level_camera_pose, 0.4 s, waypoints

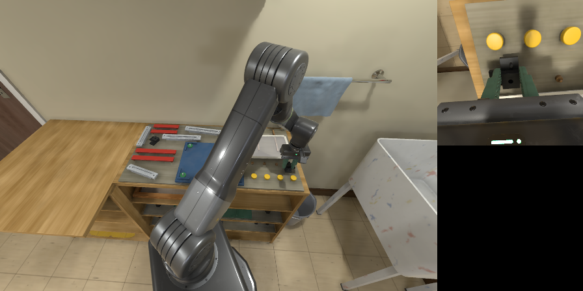R 325 654 500, 0 100 0, -100 0 4, 29. Base. Camera 1486, 0 72 69, 100 0 0
R581663375500600500400500504029 B500500500

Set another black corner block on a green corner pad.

R565648374500600500401500485000
